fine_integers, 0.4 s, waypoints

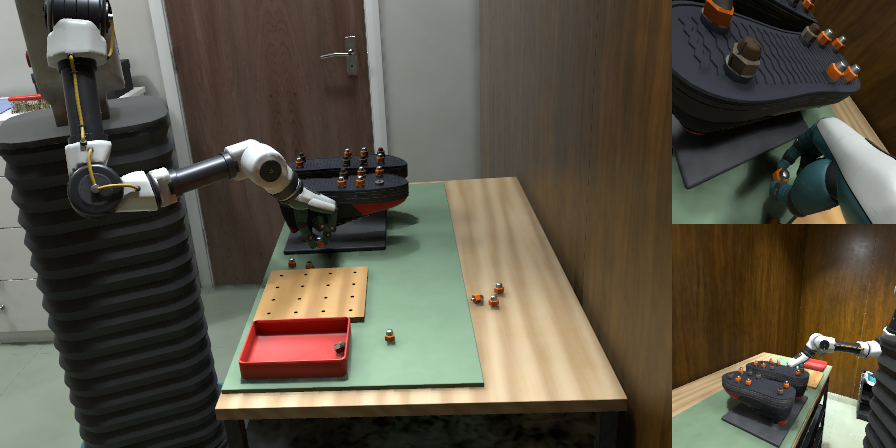R 389 -314 857, 0 0 -100, 98 21 0, 4, tips 14 34 124, 15 62 125, 6 44 69, -10 40 60, -21 39 55. Base. Camera 63 -1596 1439, 26 89 -38, 95 -31 -9
38914,-31396,85671,19668,24465,18,362,1442,3411,12420,1534,6176,12531,613,4371,6857,-954,4028,6043,-2064,3930,5463,0,0,0

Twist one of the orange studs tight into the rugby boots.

39303,-31020,96397,17087,26319,-62,0,1584,4895,11944,1722,4871,12133,616,4376,6470,-952,4126,5680,-2098,4040,5221,-17,10,1
